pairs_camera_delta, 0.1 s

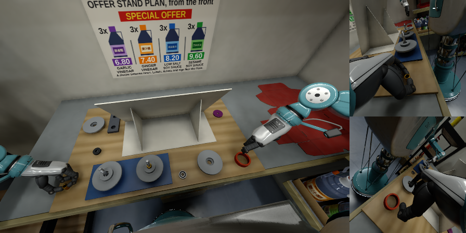R 278 115 449, 0 66 75, -94 25 -22, 35, tips 15 13 111, 15 82 112, 6 43 74. L -382 255 453, 24 89 40, -87 38 -33, 4, tips 18 -32 107, 18 -59 109, 6 -44 68. Base. Camera 526, 0 -66 -75

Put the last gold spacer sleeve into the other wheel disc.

R: position x=+0 y=+0 z=+0 grip=+1 thumb thumb_x=+0 thumb_y=-1 thumb_z=+1 index index_x=+0 index_y=+0 index_z=+0 middle middle_x=+0 middle_y=+0 middle_z=+0 | L: position x=+0 y=-4 z=-5 grip=-4 thumb thumb_x=-1 thumb_y=-2 thumb_z=-1 index index_x=+1 index_y=+4 index_z=-2 middle middle_x=+0 middle_y=-1 middle_z=-1
